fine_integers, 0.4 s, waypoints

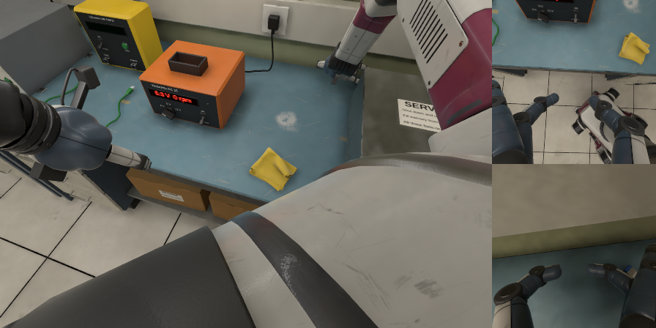R 648 -659 35, 56 -57 -60, -73 -68 -4, 32, tips 0 -26 129, 23 101 131, 0 24 130, -23 102 129. L 427 46 192, 30 -32 -90, -72 -69 1, 45, tips 0 32 145, 23 -103 129, 0 -31 147, -23 -100 131. Camera 125 -33 505, 52 -26 -82, -45 -89 0
64750,-65940,3508,23309,-10453,11848,3222,0,-2613,12927,2303,10077,13092,0,2379,13028,-2303,10246,12937,42707,4578,19209,26647,-11370,6044,4465,0,3171,14539,2303,-10268,12916,0,-3064,14691,-2303,-10049,13110

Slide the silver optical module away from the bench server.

64763,-65926,3090,23310,-10450,11848,3215,0,-2543,12893,2303,10259,12911,0,2428,13019,-2303,10243,12965,42713,4569,19208,26647,-11371,6044,4519,0,3225,14522,2303,-10224,12978,0,-3136,14679,-2303,-10332,12829
